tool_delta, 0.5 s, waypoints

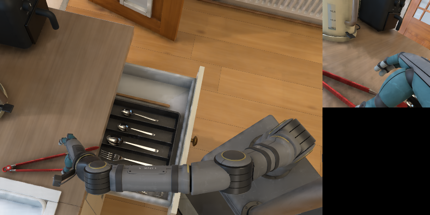R -191 1003 272, -47 88 -7, -15 0 99, 70, tips 13 -2 105, 18 81 105, 3 80 105. Camera 1249, 7 92 39, 100 -8 0

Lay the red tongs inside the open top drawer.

R504503525500500499484t500515500i499491500m500494500
